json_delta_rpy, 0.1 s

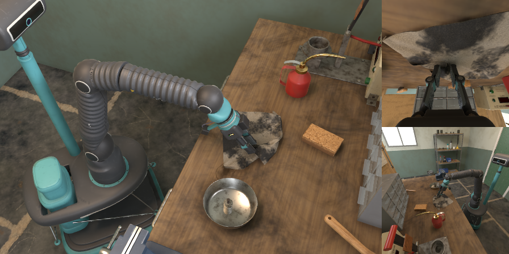R 515 -387 847, 46 -29 -84, 53 85 0, 22. Camera 135 -962 1804, 19 59 -78, 93 -37 -5

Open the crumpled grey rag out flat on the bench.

{"arm": {"position": {"x": 0.6, "y": 1.3, "z": 10.9}, "rotation": {"roll": 1.1, "pitch": 1.4, "yaw": 0.5}}}
